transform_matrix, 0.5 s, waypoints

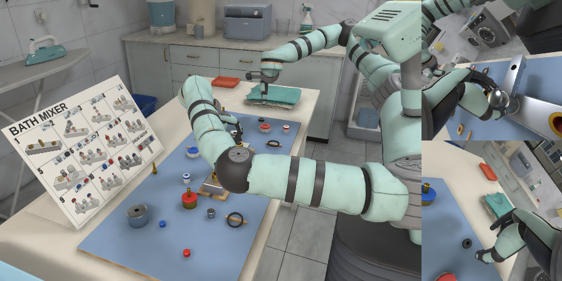R 541 -371 111, 0 0 -100, 31 -95 0, 33, tips 12 8 104, 12 70 106, 5 37 62. L 548 0 114, 0 0 -100, 56 83 0, 41, tips 14 -14 104, 21 -66 105, 6 -69 105. Base. Camera 264 759 587, 36 -79 -50, -92 -40 -3
right matrix: 0.951 0.309 0.002 0.541 0.309 -0.951 0.001 -0.371 0.002 0.000 -1.000 0.111; gripper: 0.033; thumb: 0.012 0.008 0.104; index: 0.012 0.070 0.106; middle: 0.005 0.037 0.062
left matrix: -0.828 0.561 0.000 0.548 0.561 0.828 -0.003 0.000 -0.001 -0.002 -1.000 0.114; gripper: 0.041; thumb: 0.014 -0.014 0.104; index: 0.021 -0.066 0.105; middle: 0.006 -0.069 0.105
base: 0.000 0.000 0.000

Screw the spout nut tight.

right matrix: 0.951 0.309 0.002 0.541 0.309 -0.951 0.000 -0.371 0.001 0.001 -1.000 0.111; thumb: 0.012 0.009 0.104; index: 0.012 0.071 0.106; middle: 0.005 0.037 0.061
left matrix: -0.967 0.256 -0.001 0.547 0.256 0.967 0.000 0.000 0.001 0.000 -1.000 0.114; gripper: 0.047; thumb: 0.013 -0.010 0.104; index: 0.021 -0.069 0.105
